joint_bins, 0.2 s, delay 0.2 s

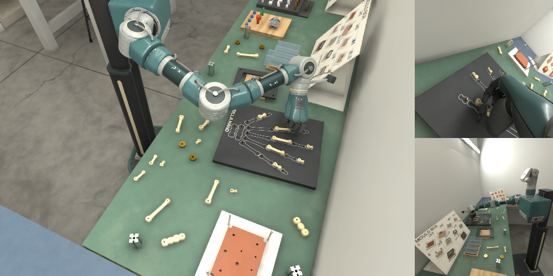R joints 73 32 -71 72 41 -114 114, 638 -252 39, -2 1 -100, 8 -100 -1, 0, tips 18 36 106, 20 53 108, 7 45 63, -10 43 56, -22 42 51. Torso joints 655. Base. Camera 439 -959 877, -10 59 -80, 99 16 -1

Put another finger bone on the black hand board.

128 128 128 128 128 128 128 0 128 128 128 128 128 128 128 128 128 128 128 128 128 128 128 128 128 128 128
